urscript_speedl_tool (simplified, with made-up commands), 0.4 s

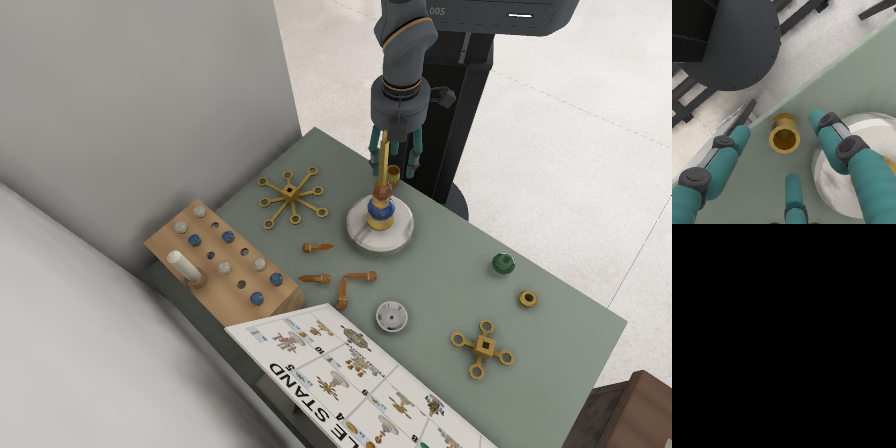R 79 637 512, 0 100 0, 80 -1 -60, 66. Base. Camera 706, -6 86 50, 100 7 0

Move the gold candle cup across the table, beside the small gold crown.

speedl(in_tool([-0.003, 0.001, 0.045, 0.00, 0.00, 0.00]), a=5)
rq_move(124)
set_base([0.000, 0.000, 0.000])
